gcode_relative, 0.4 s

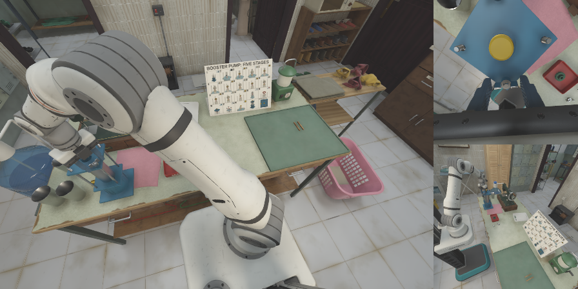R 407 454 275, 0 0 -100, 68 -73 0, 45. Base. Camera -7 129 801, 56 -17 -81, -30 -96 0

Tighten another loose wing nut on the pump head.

G91 G1 X10.3 Y14.3 Z0.6
